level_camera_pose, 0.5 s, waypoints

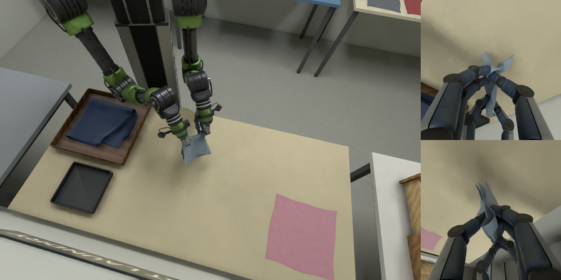R -80 847 444, 17 98 2, -44 6 90, 0, tips 0 -7 146, 12 6 147, -12 9 147. L -8 844 492, -7 99 -11, 50 -6 -86, 0, tips 0 4 143, 12 -8 144, -12 -7 146. Base. Camera 1016, 3 88 47, 100 -3 0
R480712361517598502456506590000t500500500i500500500m500500500 L498711373493599489550494414000t500500500i500500500m500500500 B500500500

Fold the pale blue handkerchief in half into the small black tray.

R461710348519598497468509594000t500530481i500477488m500475487 L481708358493599488539491408000t500477485i500513494m500522489
